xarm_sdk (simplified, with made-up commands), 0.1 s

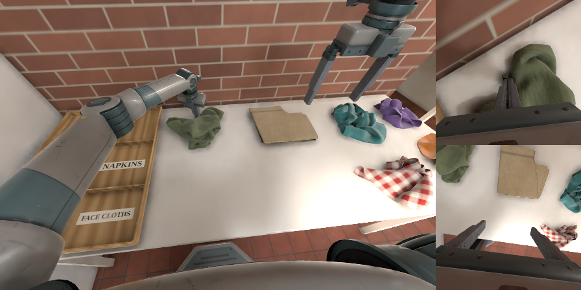R 474 -372 1143, 0 0 -100, 0 -100 0, 128. L 821 25 817, 22 -10 -97, -38 -92 1, 3. Base. Head -7 51. Camera 130 -11 1400, 63 -7 -78, -11 -99 0
right.set_servo_cartesian([474.0, -372.5, 1142.5, -179.8, 0.1, 0.0])
right.set_gripper_position(850)
left.set_servo_cartesian([821.3, 24.6, 817.1, 179.6, -14.1, -22.4])
left.set_gripper_position(19)
base.move(0.0, 0.0, 0.0)
head.move(-6.5, 50.6)

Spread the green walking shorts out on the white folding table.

right.set_servo_cartesian([474.4, -372.4, 1142.3, -179.9, 0.1, 0.0])
left.set_servo_cartesian([821.0, 25.9, 813.8, 179.8, -13.9, -22.4])
base.move(0.1, -0.1, 0.0)
